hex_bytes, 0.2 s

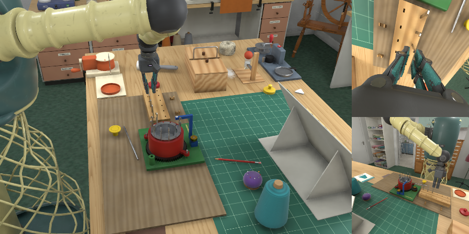R -107 783 1306, 0 100 0, -98 0 -21, 16. Base. Camera 919, 0 58 81, 100 0 0

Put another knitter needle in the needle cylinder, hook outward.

7F4831836800800800DB6800800800
